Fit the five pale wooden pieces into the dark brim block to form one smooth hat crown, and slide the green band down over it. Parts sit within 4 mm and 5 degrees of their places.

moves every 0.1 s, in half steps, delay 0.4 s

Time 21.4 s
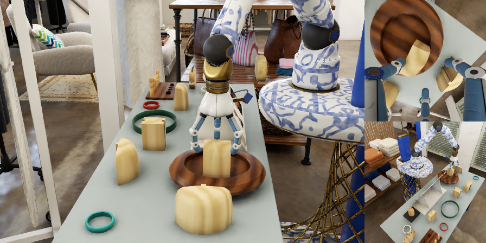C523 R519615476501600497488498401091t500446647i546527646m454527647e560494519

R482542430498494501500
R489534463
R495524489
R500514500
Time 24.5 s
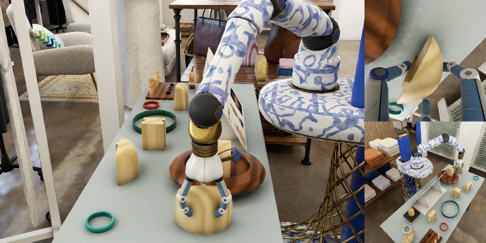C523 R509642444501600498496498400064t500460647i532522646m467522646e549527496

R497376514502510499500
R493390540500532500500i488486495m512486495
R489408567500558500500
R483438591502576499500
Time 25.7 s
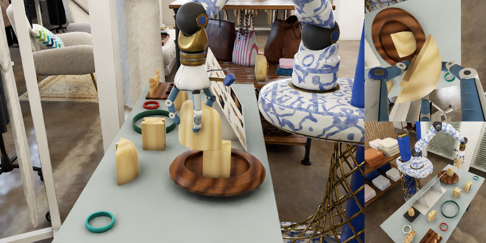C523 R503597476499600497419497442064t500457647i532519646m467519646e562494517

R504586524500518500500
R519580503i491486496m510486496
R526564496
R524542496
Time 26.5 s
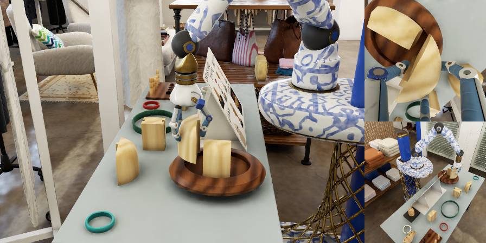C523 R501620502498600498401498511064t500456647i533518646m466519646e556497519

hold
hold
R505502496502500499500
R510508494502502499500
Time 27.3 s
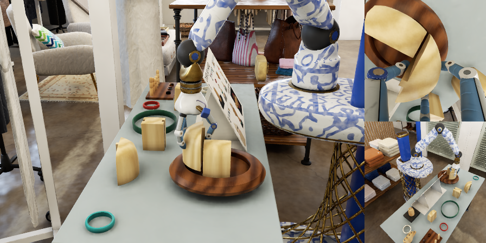C523 R504625501498600499401498511064t500456647i533518646m466518646e555499518

R501514502
R502512499
R502508499
R500506500
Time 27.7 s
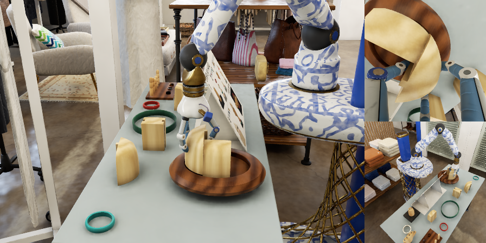C523 R505627501498600499401498511064t500456647i533518646m466518646e555500517

R500502500
hold
hold
hold
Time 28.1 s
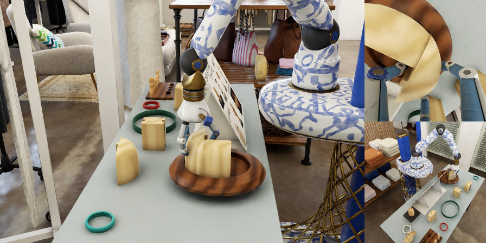C523 R505630501498600499401498511064t500456647i533518646m466518646e553501516

Rt500510498i496494499m504494499
Rt500501500i499500500m501500500
Rt500499500i501500500m499500500
Rt500499500i502500500m499500500
Rt500498500i502500500m498500500
Rt500498500i503501500m497501500
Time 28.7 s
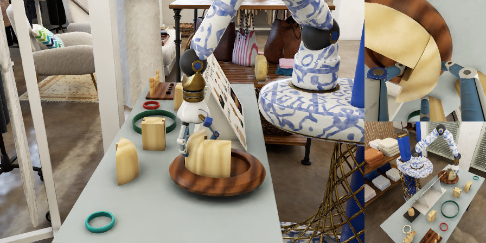C523 R505630501498600499401498511065t500456647i533518646m466518646e553502516

Rt500493500i509505500m491505500
Rt500495500i508505500m493505500
Rt500499500i506504500
hold
R501488502
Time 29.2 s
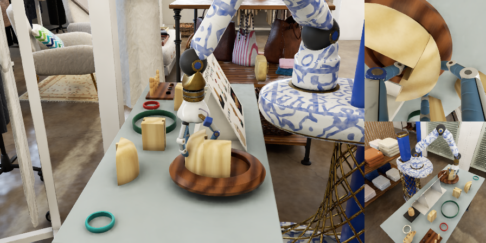C523 R505630501498600499401498511070t500453647i535519646m464520646e553501516

R505464502
R504432500499500503500
R499402498
R482402514500504500500t500498499i502502500m498502500
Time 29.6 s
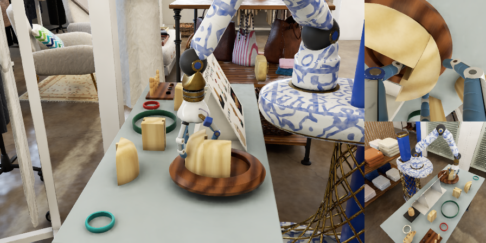C523 R505630501498600499401498511083t500449647i543524646m457524646e553502516

R453436549501514497500
R435462585501524497500t500498500
R440464607500526500500
R459454616500526500500
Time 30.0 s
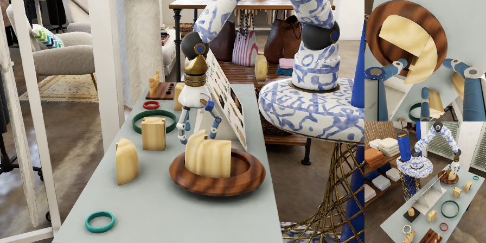C523 R506616501497600499401497511084t500450647i543524646m457524646e560493520

R475450618500526500500e505486539
R486456618500526500500
R491468620502526499500
R493480626502526499500
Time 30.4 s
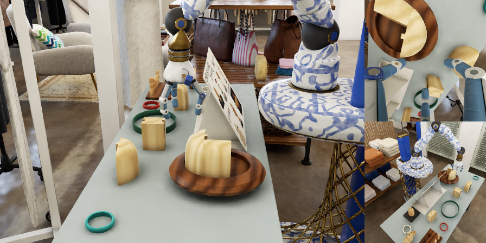C523 R494604517497600499403498526088t500448646i545526646m456526646e559491528

R494492628502526499500
R497498624502524499500
R500498621501524502500
R504498621501526502500
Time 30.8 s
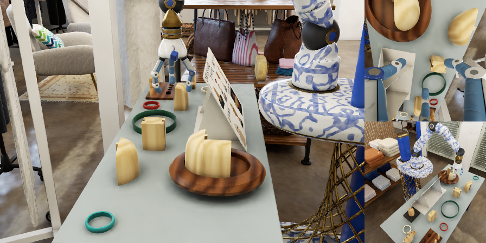C523 R491595543497600499410498544088t500447647i545526646m455526646e560488537

R506502621502526499500
R509504622502526499500
R513502622500524500500
R518500622501524502500
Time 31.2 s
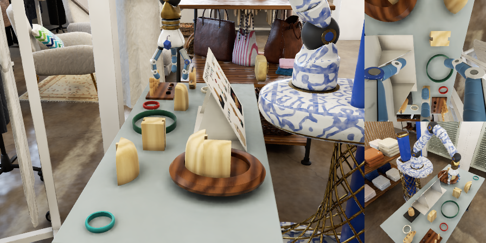C523 R490594571497600500421498561088t500447647i545526646m455526646e557489546

R518500622503526501500
R518502622502526499500
R519504624500526500500e476536557
R520510623501524502500
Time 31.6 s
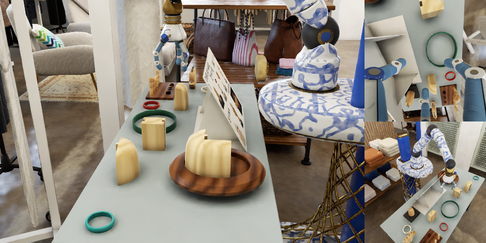C523 R492594598498600500434499575088t500447647i545526646m455526646e552493557

R522520621503524501500
R518544601503522501500
R510582565501514502500
R504602531501506502500
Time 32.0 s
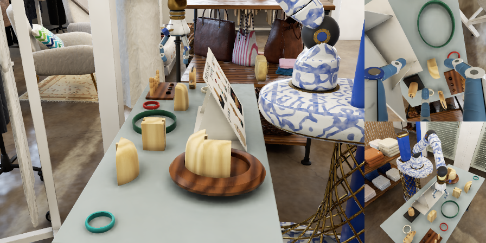C523 R496595625498600500450499586088t500447647i545526646m455526646e548499570

R502600510503502501500
R499578498
R498548496
R499524498
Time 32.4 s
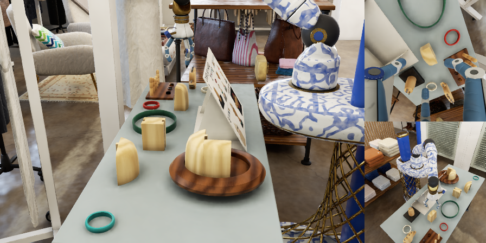C523 R500605646498600500463499593088t500447647i545526646m455526646e543511584

R500512500
hold
hold
hold
